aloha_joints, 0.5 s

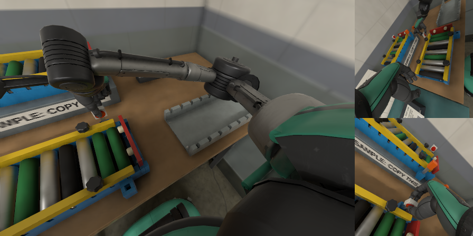R joints 86 27 -72 119 45 -102 80, 470 -1 955, 1 1 -100, 100 -2 1, 12, tips 15 31 124, 23 58 126, 6 58 125, -10 43 56, -22 42 51. L joints 114 114 -74 123 122 -86 -30, 317 388 1065, 0 0 -100, -71 71 0, 24, tips 15 -27 124, 21 -66 125, 4 -66 125, -13 -67 122, -28 -69 110. Torso joints 204. Base. Head -32 42. Camera 144 -44 1246, 50 -39 -77, -52 -85 9
[1.997, 1.997, -1.289, 2.151, 2.124, -1.498, -0.520, 0.25, 0.015, -0.027, 0.124, 0.021, -0.066, 0.125, 0.004, -0.066, 0.125, -0.013, -0.067, 0.122, -0.028, -0.069, 0.110, 1.493, 0.479, -1.249, 2.078, 0.790, -1.787, 1.398, 0.12, 0.015, 0.031, 0.124, 0.023, 0.058, 0.126, 0.006, 0.058, 0.125, -0.010, 0.043, 0.056, -0.022, 0.042, 0.051, 0.204, 0.000, 0.000, 0.000, -0.559, 0.733]

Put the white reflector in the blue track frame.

[1.996, 1.994, -1.290, 2.149, 2.123, -1.498, -0.520, 0.25, 0.015, -0.027, 0.124, 0.021, -0.067, 0.126, 0.004, -0.066, 0.125, -0.013, -0.067, 0.122, -0.028, -0.069, 0.110, 1.490, 0.475, -1.249, 2.073, 0.786, -1.786, 1.397, 0.00, 0.017, 0.051, 0.118, 0.021, 0.047, 0.121, 0.006, 0.051, 0.122, -0.010, 0.044, 0.056, -0.021, 0.041, 0.052, 0.204, 0.000, 0.000, 0.000, -0.558, 0.733]
